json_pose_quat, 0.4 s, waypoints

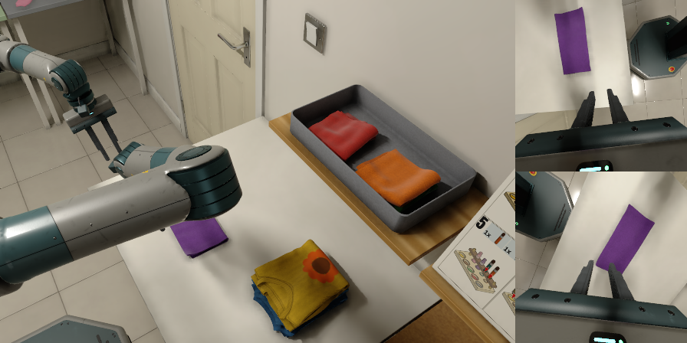R 489 -49 156, 16 6 -98, 93 33 17, 37. L 455 244 182, 14 -20 -97, -99 0 -15, 30. Base. Camera 296 -793 1115, 37 58 -73, 84 -54 0
{"right": {"position": [0.489, -0.049, 0.156], "rotation": [0.049, 0.573, 0.815, 0.072], "gripper": 0.037}, "left": {"position": [0.455, 0.244, 0.182], "rotation": [0.020, 0.697, -0.706, 0.123], "gripper": 0.030}, "base": [0.000, 0.000, 0.000]}

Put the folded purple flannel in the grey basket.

{"right": {"position": [0.521, -0.021, 0.147], "rotation": [0.040, 0.437, 0.898, 0.044], "gripper": 0.040}}
